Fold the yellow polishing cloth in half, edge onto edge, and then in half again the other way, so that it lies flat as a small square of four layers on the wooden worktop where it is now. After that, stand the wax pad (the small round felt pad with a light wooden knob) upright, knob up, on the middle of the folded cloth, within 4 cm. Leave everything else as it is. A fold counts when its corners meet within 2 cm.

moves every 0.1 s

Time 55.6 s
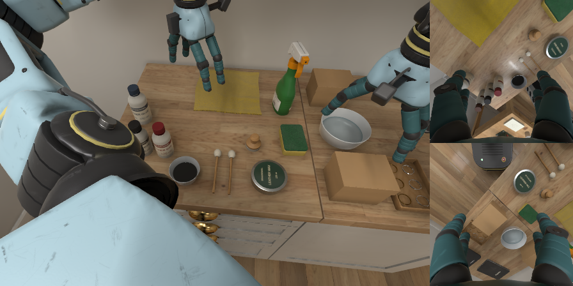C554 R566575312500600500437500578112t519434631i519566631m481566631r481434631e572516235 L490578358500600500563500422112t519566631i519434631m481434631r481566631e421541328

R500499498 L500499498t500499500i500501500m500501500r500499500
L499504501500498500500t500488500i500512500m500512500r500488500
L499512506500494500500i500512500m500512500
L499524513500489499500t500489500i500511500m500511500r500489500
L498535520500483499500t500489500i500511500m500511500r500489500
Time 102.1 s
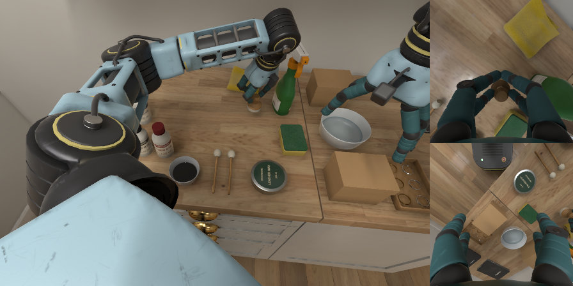C554 R565575312500600500437500578112t519434631i519566631m481566631r481434631e571516235 L528612380490595529584493554000t519506630i519492630m481481631r481520631e460569344

L497494570501504500500i500504499
L497496571502504500500
L497497571502504500500
L497498568
L497498557502503499500
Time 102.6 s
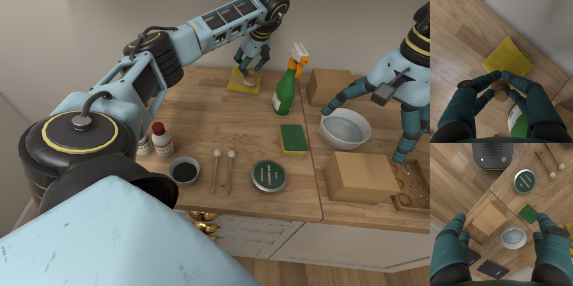C554 R565575312500600500437500578112t519434631i519566631m481566631r481434631e571516235 L527611409491595528586493550000t519506630i519493630m481481631r481520630e473566345

L497498544
L498498526
hold
L499499503502501501500
hold
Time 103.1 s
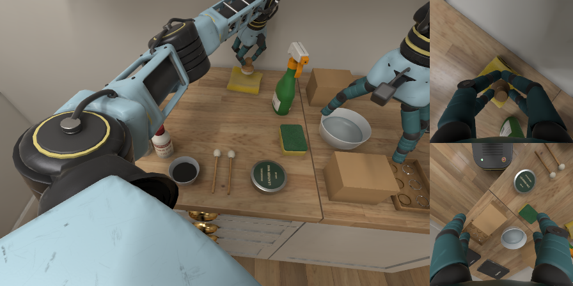C554 R565575312500600500437500578112t519434631i519566631m481566631r481434631e571516235 L527611421492595529587492548000t519506630i519493630m481481631r481520631e484561343

hold
L500499498501500500500
hold
L499498497
hold
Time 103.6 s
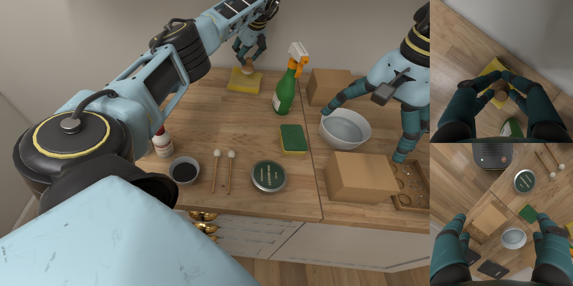C554 R565575312500600500437500578112t519434631i519566631m481566631r481434631e571516235 L527611421492595530588492548000t519506630i519493630m481481631r481520631e484561343

hold
hold
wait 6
L499507498i500503499
L499515498
L499521498
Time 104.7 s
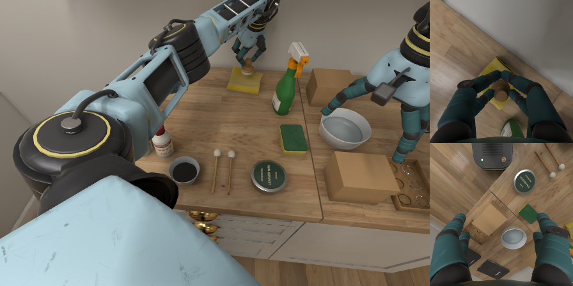C554 R565575312500600500437500578112t519434631i519566631m481566631r481434631e571516235 L527613421492595530588492548000t519506630i519493630m481481631r481520631e484562343

L500522497
L500519497
L500515497
L499509497
Lt500499500
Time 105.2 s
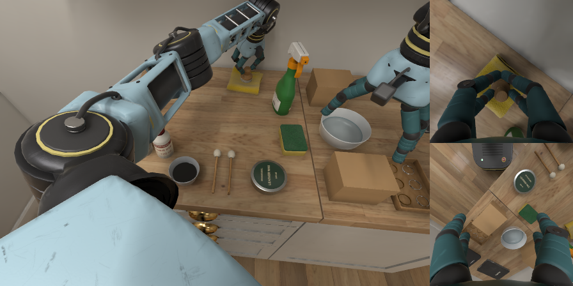C554 R565575312500600500437500578112t519434631i519566631m481566631r481434631e571516235 L527620421492595530588492548000t519506630i519493630m481481631r481520631e485565342

Lt500506501i500496500m500499500r500501500
Lt500520501i500482501m500492500r500508500
Lt500527501i500473501m500487501r500512501
Lt500522499m500488500
Lt500512499r500507500
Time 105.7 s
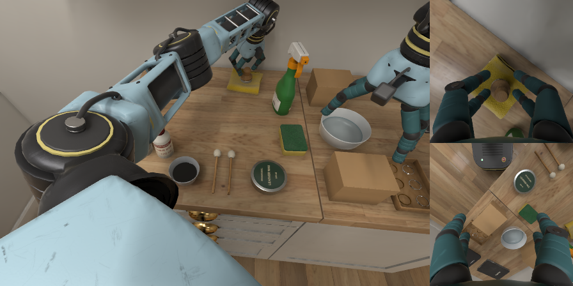C554 R565575312500600500437500578112t519434631i519566631m481566631r481434631e571516235 L527621421492595530588492548043t519531632i519471632m481471631r481530631e485565342

hold
Lt500501500m500498500
Li500500499
Lt500499500
Li500501500
hold
Lt500499500
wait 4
L499498496
hold
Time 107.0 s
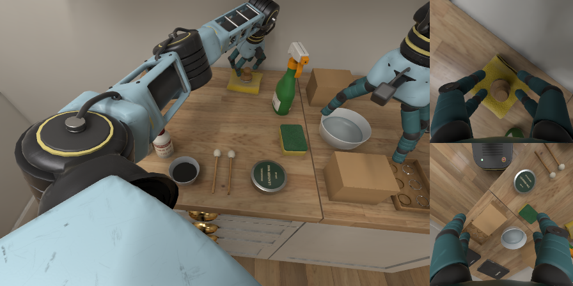C554 R565575312500600500437500578112t519434631i519566631m481566631r481434631e571516235 L527621421492595530588492548050t519533631i519467631m481467631r481533631e485565342

hold
L499499497
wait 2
L499489497
L499478497
L498467496
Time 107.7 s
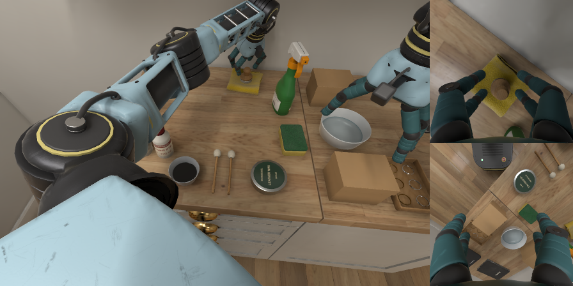C554 R565575312500600500437500578112t519434631i519566631m481566631r481434631e571516235 L527618421492595531588492547050t519533631i519467631m481467631r481533631e484565343

L497461493t500506500i500494500m500494500r500506500
L493462482t500518500i500482500m500482500r500518500
L489465472t500519500i500481500m500481500r500519500
L486473466
L485480468
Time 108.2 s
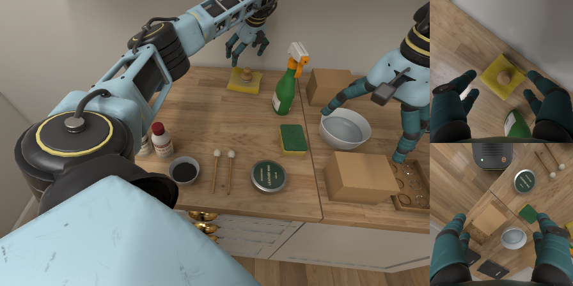C554 R565575312500600500437500578112t519434631i519566631m481566631r481434631e571516235 L524605414492595531588491547086t519552631i519450632m481450631r481550631e472562345

L489489477r500503500
hold
L499498494m500499500
hold
hold
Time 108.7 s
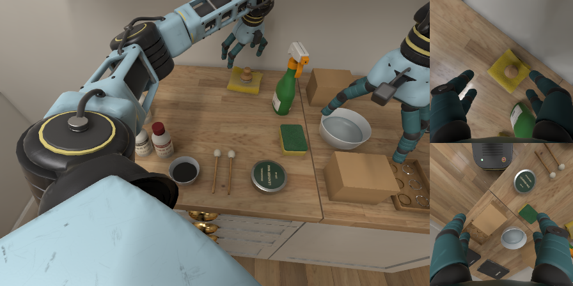C554 R566575312500600500437500578112t519434631i519566631m481566631r481434631e571516235 L522602409492595531588492547089t519553631i519447631m481447631r481553631e466563345

hold
hold
hold
L500499500
hold
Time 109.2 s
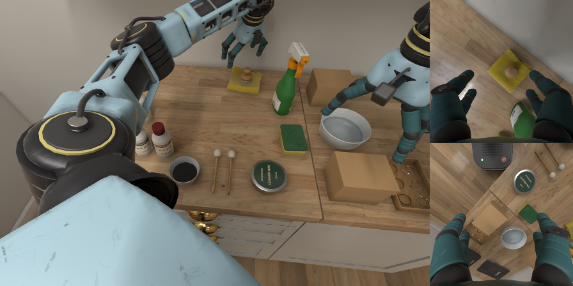C554 R565575312500600500437500578112t519434631i519566631m481566631r481434631e571516235 L522602409492595530588492548089t519553631i519447631m481447631r481553631e466563345

hold
hold
hold
hold
hold
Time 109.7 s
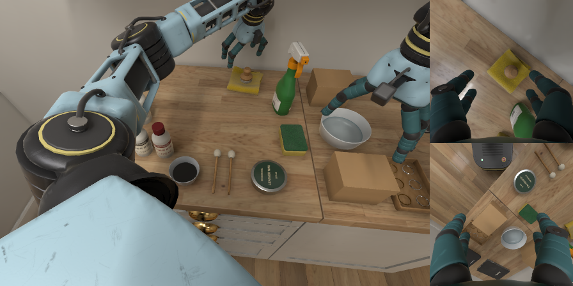C554 R565575312500600500437500578112t519434631i519566631m481566631r481434631e571516235 L522602409492595530588492548089t519553631i519447631m481447631r481553631e467563345

hold
hold
hold
hold
hold
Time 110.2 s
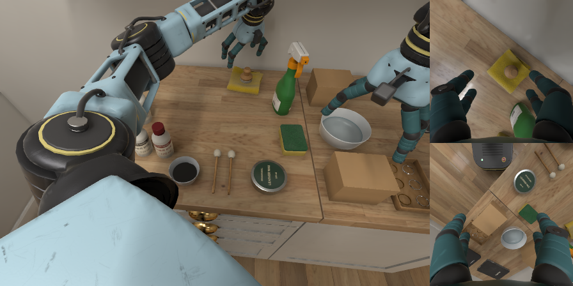C554 R565575312500600500437500578112t519434631i519566631m481566631r481434631e571516235 L522602409492595530588492548089t519553631i519447631m481447631r481553631e467563345

done
